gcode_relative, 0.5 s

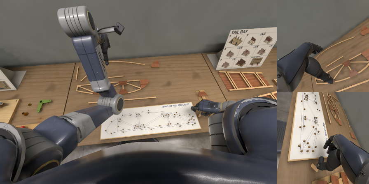R 239 -411 59, 1 2 -100, 50 86 2, 17, tips 17 25 106, 17 71 108, 6 44 74, -10 40 66, -21 39 60. L 505 105 351, 0 0 -100, -100 0 0, 96, tips 15 12 123, 21 -106 124, 4 -106 125, -13 -107 122, -28 -104 102. Base. Head -6 63. Camera 95 -8 715, 45 -4 -89, -10 -100 0

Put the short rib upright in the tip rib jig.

T1 G91 G1 X-8.4 Y-37.1 Z-7.7 A-0.8 B0.5 C-13.1 S13.8
T1 M100 (thumb) -0.3 0.7 0.4
T1 M100 (index) -0.1 -3.5 0.2
T1 M100 (ring) 0.0 0.0 0.1
T1 M100 (little) -0.4 0.2 1.0
T2 G91 G1 X0.0 Y0.0 Z0.4
